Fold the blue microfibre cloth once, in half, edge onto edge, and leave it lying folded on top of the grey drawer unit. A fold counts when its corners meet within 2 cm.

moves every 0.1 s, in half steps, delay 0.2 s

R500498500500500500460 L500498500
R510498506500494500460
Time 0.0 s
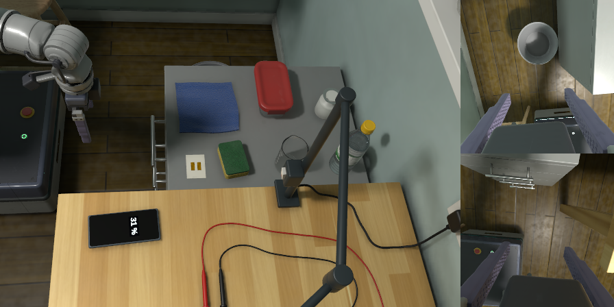C561 R450722387500600500508500400080e425659393 L509722518500600500509500400080e484659516

R528498517500484500460
R550498531500472500500
R568498540500464500500
R579498544502460501460
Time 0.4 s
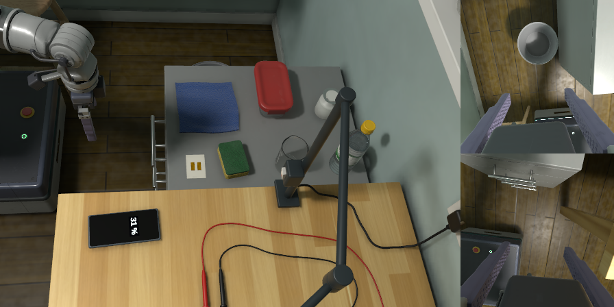C561 R453722389500600500515500401079e427659394 L509722518500600500509500400080e484659516

R582498547502458501465 L497498501
R582498547502456501500
R580498547500456500500
R580498547500456500500 L500498500
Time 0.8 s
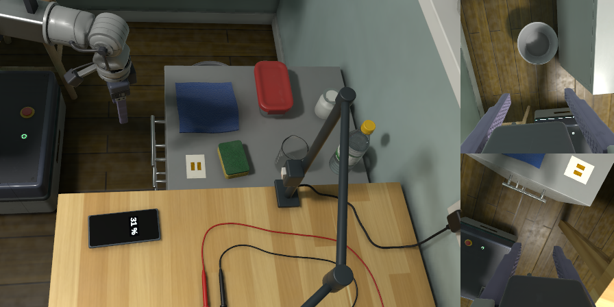C561 R468722398499600500540501409042e442659400 L509722518500600500509500400080e484659515

R580498547500458500500
R580498547502456501500
R582498547503456499500
R580498547503456499500
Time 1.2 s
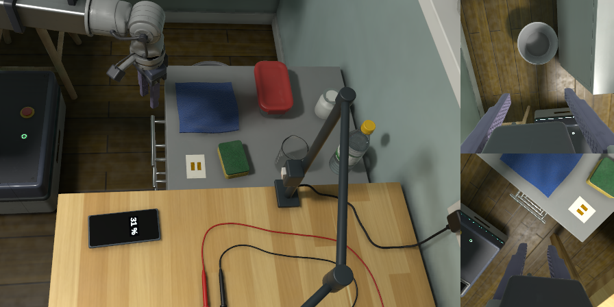C561 R484722406498600500565501424030e458659407 L509722518500600500509500400080e484659516

R580498547500458500500
R580498547500458500500
R581498545500458500500
R580498547502456501500
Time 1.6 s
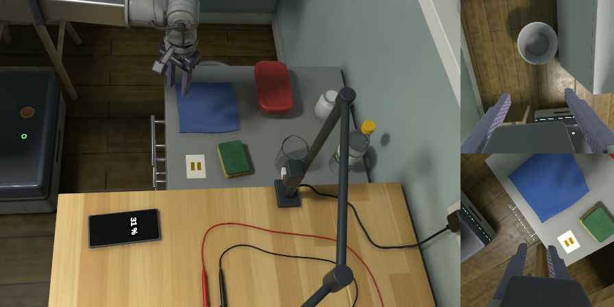C561 R500722415498600500584502446030e474659415 L509722518500600500509500400080e484659516

R580498547502456501500
R582498547500456500500
R581498545501458498500
R580498547501458498500
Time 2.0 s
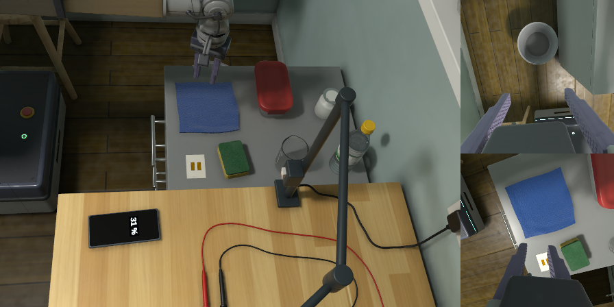C561 R516722425497600500596503473030e490659422 L509722518500600500509500400080e484659516

R580498547502458501500
R570496540500462500500
R556496533500470500500
R532496521500480500500
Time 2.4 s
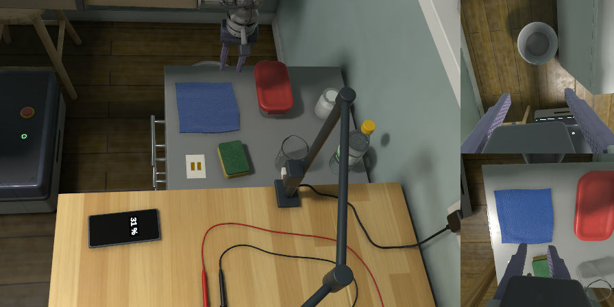C561 R532722433497600500600503501030e506659431 L509722518500600500509500400080e484659516

hold
R502496501
hold
hold
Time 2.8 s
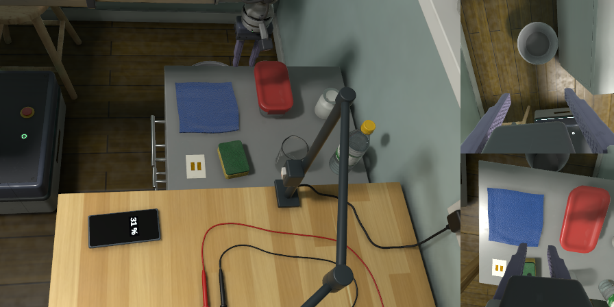C561 R538722437497600499599503513030e515659435 L509722518500600500509500400080e484659516

hold
R498504499e499506497 L498504499e500506500
R498514499e499518497 L498514499e500518500
R498530499e499532497 L498530499e500532500
R500542500e498542499 L498542499e500542500
R498554499e498550499 L498554499e500550500
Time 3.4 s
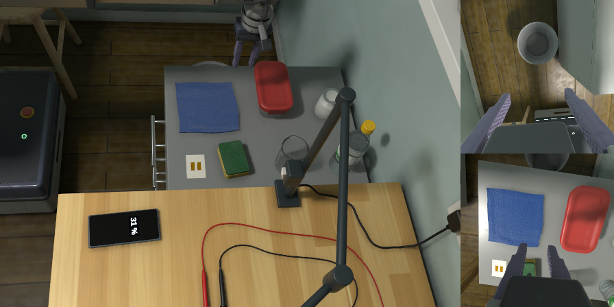C561 R538723437497600500599503513030e515661435 L509723518500600500509500400080e484661516

R498560499e498550499 L500560500e500550500
R498560499e496550499 L499560502e500550500
R500560500e498550499 L497560501e500550500
R500560500e498550499 L497560501e500550500
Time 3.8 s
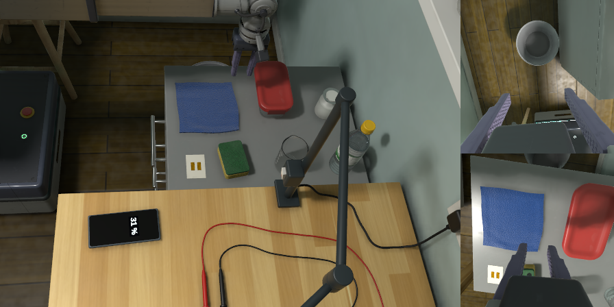C561 R538733437497600500599503513030e515670435 L509733518500600500509500400080e484670515

R498558499e498550499 L498558499e500550500
R498560499e498550499 L500560500e500550500
R498562499e498550499 L498562499e500550500
R497558501e498550499 L498560499e500550500
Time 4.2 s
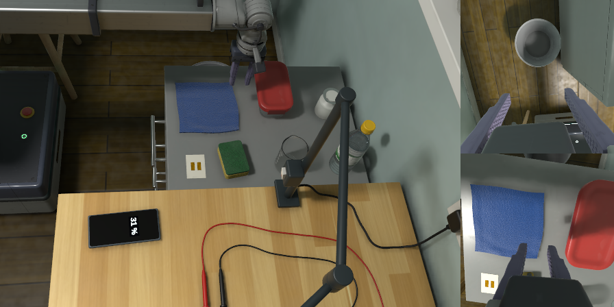C561 R538743437497600500599503513030e515680435 L509743518500600500509500400080e484680516

R497562501e498550499 L498562499e500550500
R497558501e498550499 L500558500e500550500
R500558500e498550499 L500558500e500550500
R500558500e500550500 L498558499e500550500
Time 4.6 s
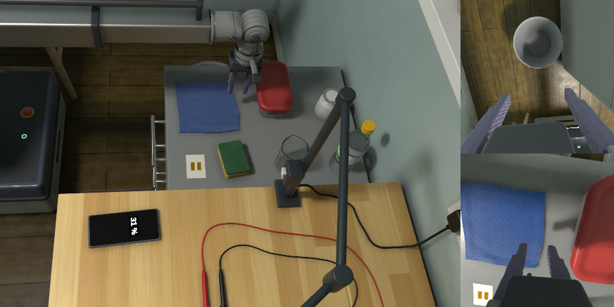C561 R538753437497600500599503513030e515690435 L509753518500600500509500400080e484690516

R500550500e500550500 L498552499e498550499
R498540499e498542499 L498540499e500542500
R498522499e498526499 L500522500e500526500
hold
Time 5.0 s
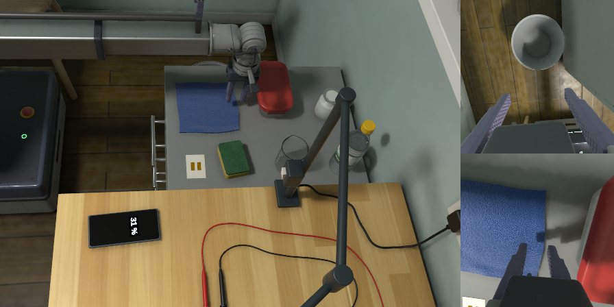C561 R538763437497600500599503513030e515700435 L509763518500600500509500400080e484700516

hold
hold
hold
hold
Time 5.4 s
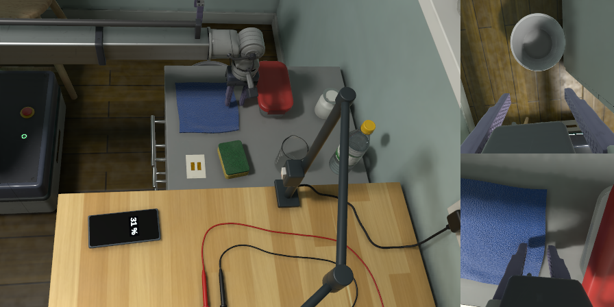C561 R538766437497600500599503513030e515703435 L509766518500600500509500400080e484703515

L497498501
R498500499
L498502499
R498504499 L498504499
R500506500 L498506499
R500506500 L500506500
R499506502 L500506500
R497508501 L500508500
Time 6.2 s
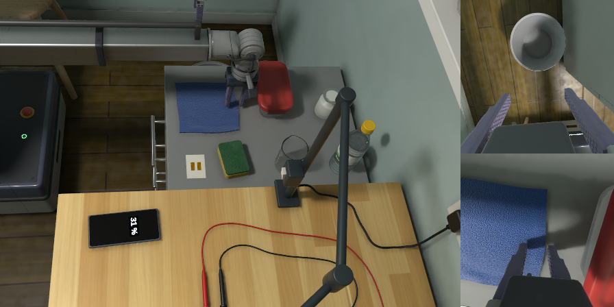C561 R538767437497600500599503513030e515704435 L509767518500600500509500400080e484704516

R498508499 L498508499
R498508499 L498508499
R498506499 L498506499
R500506500 L498506499
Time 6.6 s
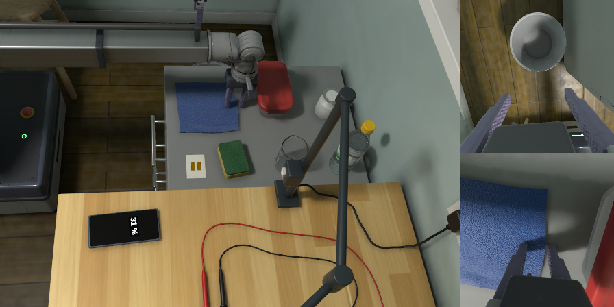C561 R538769437497600500599503513030e515706435 L509769518500600500509500400080e484706516

R500506500 L500506500
R500496500e498498499 L500496500e500498500
hold
hold
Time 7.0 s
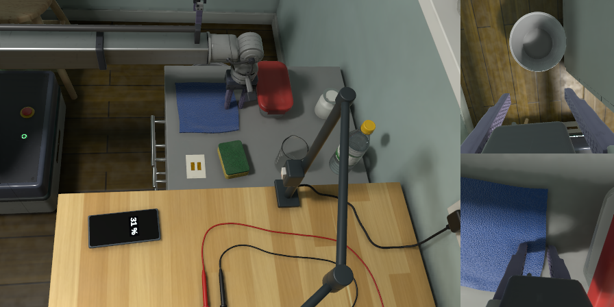C561 R538770437497600499599503513030e515707435 L509770518500600500509500400080e484707515

R498498499
hold
R498498499501500498490
R500498500500500500490
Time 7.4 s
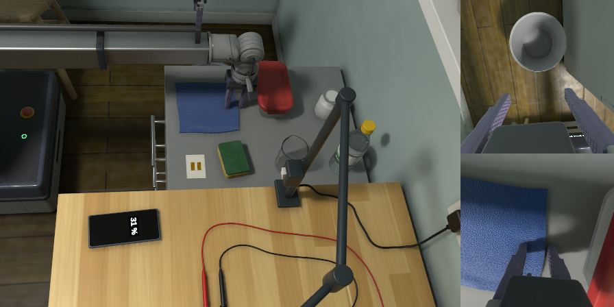C561 R538770437496600499599504513030e515707435 L509770518500600500509500400080e484707516

R500498500500500500490
hold
hold
R500498500501500498490
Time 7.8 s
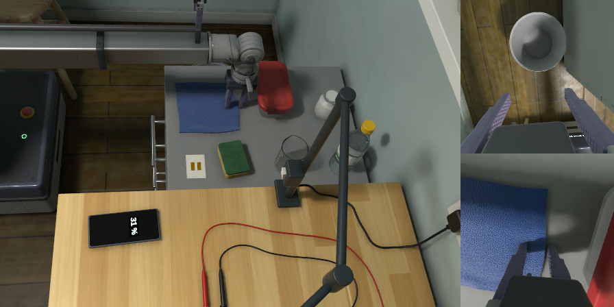C561 R538770437496600500599504513030e515707435 L509770518500600500509500400080e484707516

R500498500501500498490
R500498500501500498490
R500498500500500500492
R500498500500500500495
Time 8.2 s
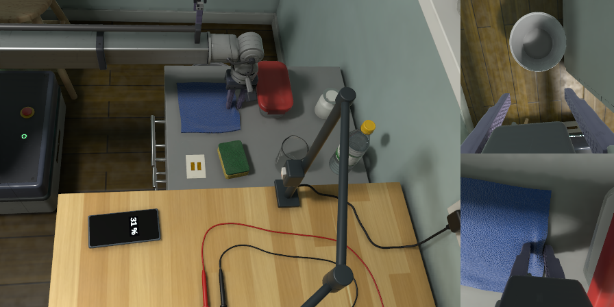C561 R538770437497600500599504513016e515707435 L509770518500600500509500400080e484707516

R500498500500500500495
R500498500499500497495
hold
hold
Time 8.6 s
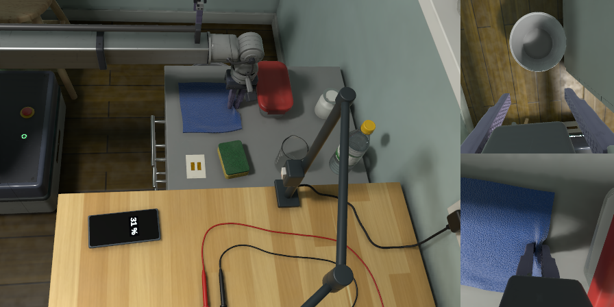C561 R537770437496600500599504513009e515707435 L509770518500600500509500400080e484707516

hold
hold
R500498500500500500490
hold
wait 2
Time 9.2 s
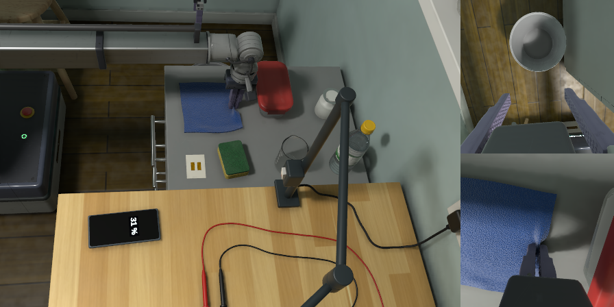C561 R537770437497600499599503513005e515707435 L509770518500600500509500400080e484707516

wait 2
R500498500503502482500
R498496499505502465500
R492490499507502455500
R487484499507500455500
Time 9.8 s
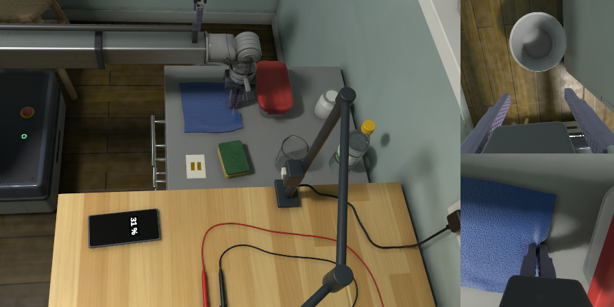C561 R538769437502600500599498512004e513707435 L509769518500600500509500400080e484707516

R484476498507500455500
R479468498505500455500
R473462498504500457500
R467456498504500457500
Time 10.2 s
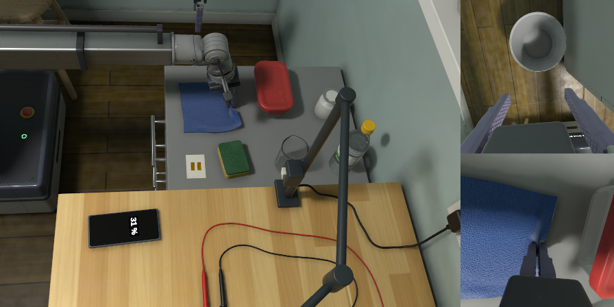C561 R536767437527596504596473511004e494707432 L509770518500600500509500400080e484707516

R457454496505500459500
R450454495506500464500
R445462493503500471500
R444472495501500481500
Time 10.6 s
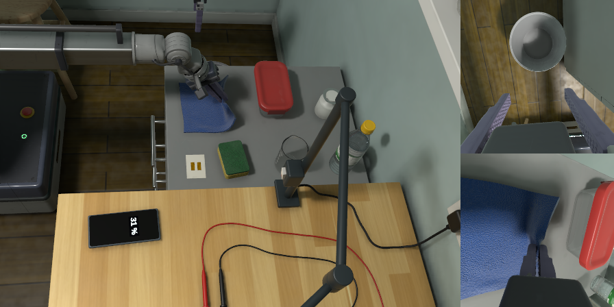C561 R528759436555583507583445510004e472707430 L509770518500600500509500400080e484707516

R442488494501500492500
R444502495501500503500
R448516495499500513500
R455524495497500518500
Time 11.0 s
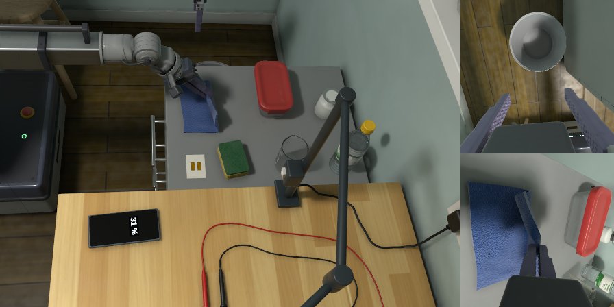C561 R518755435563577508576436509004e454707428 L509770518500600500509500400080e484707516

R460530497497500525500
R467530498496500526500
R477530498497500529500
R484526498497500529500
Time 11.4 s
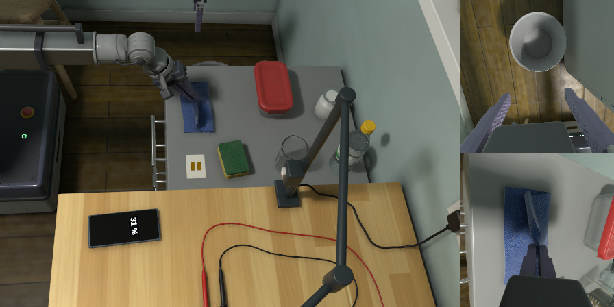C561 R509760434553585507584447510004e451707428 L509770518500600500509500400080e484707516

R492516499
R496506500499500508500
hold
hold
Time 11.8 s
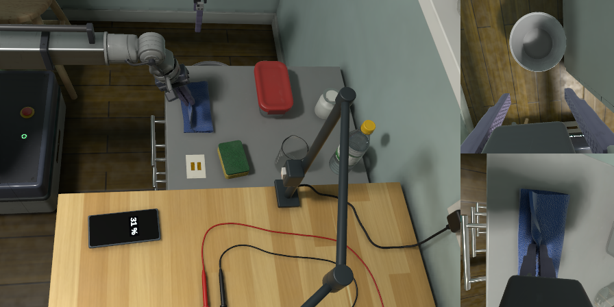C561 R507764434540592505591460511004e457707428 L509770518500600500509500400080e484707516

R498498499500500500529
hold
hold
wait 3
R500498500
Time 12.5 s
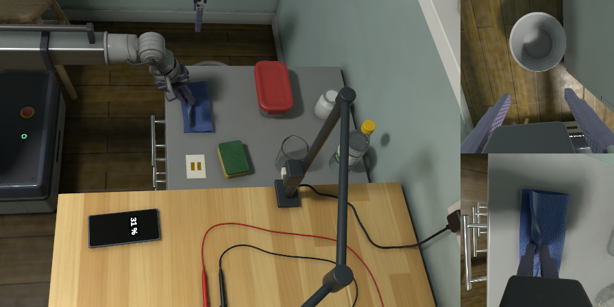C561 R506764434539592505591460511013e457707429 L509770518500600500509500400080e484707516

hold
R498498499
R488490497499498491500
R477482498501498481500
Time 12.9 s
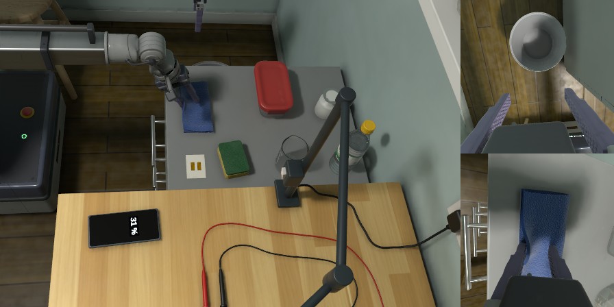C561 R506765434539592505591461511033e457707429 L509770518500600500509500400080e484707516

R465472495502500473500
R457466494504500469500
R449460493504500467500
R445456493504500467500
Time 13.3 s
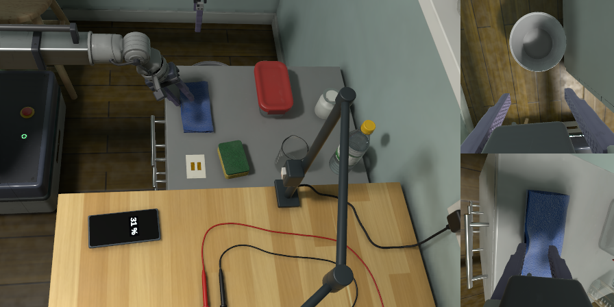C561 R502761433550586506586450511033e448707428 L509770518500600500509500400080e484707516

R442454494504500467500
R444456495503500471500
R453464494502500477500
R465472495502500484500
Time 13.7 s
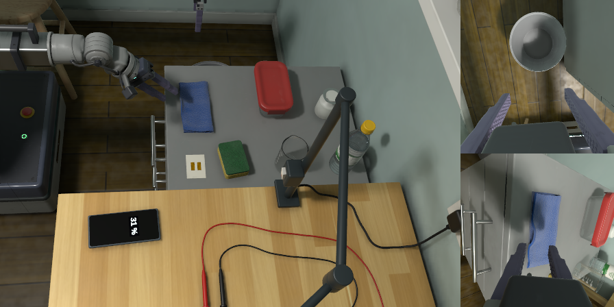C561 R491753432567574508573432509033e427707425 L509770518500600500509500400080e484707516

R482484497502500490500
R494492500
hold
hold
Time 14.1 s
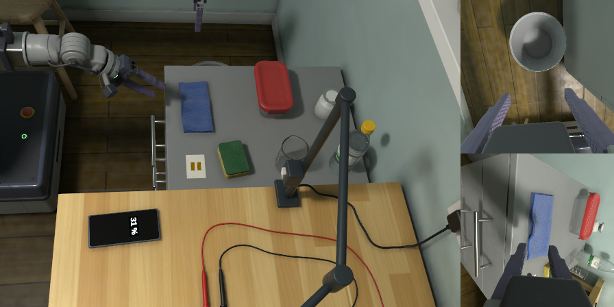C561 R485749431574567509566425508033e414707424 L509770518500600500509500400080e484707516

hold
hold
hold
hold
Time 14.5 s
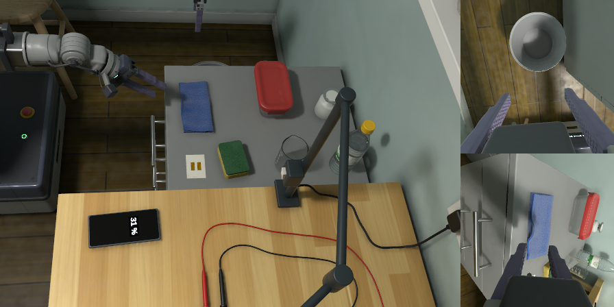C561 R486749431574567509566425508033e414707424 L509770518500600500509500400080e484707516

hold
hold
hold
hold
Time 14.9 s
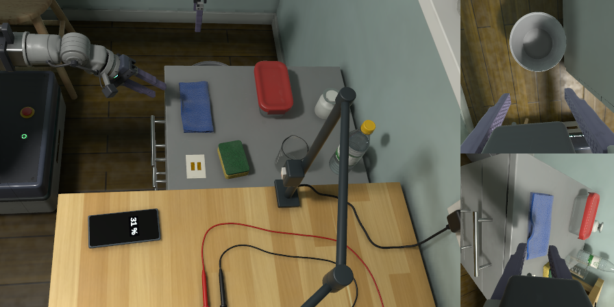C561 R486749431574567509566425508033e414707424 L509770518500600500509500400080e484707516

done
